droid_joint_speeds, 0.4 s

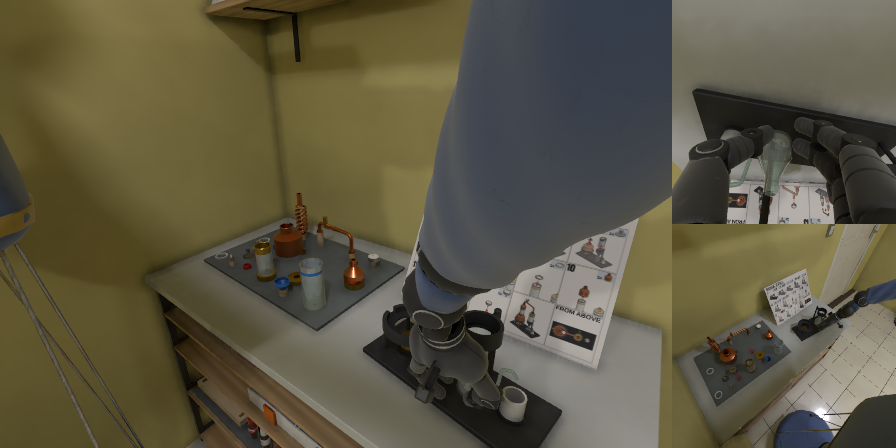R joints 76 85 -121 114 -25 -25 14, 544 -594 45, 39 0 -92, 1 100 0, 25, tips 0 -24 176, 15 23 178, -15 23 178. Torso joints 839. Base. Camera 102 -747 535, 68 62 -38, 65 -75 -5

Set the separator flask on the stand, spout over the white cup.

[-0.01, 0.02, 0.00, 0.00, 0.04, 0.03, -0.09, 0.83, 0.000, -0.002, 0.000, 0.000, 0.006, 0.000, 0.000, 0.006, 0.000, 0.000, 0.000, 0.000, 0.000]
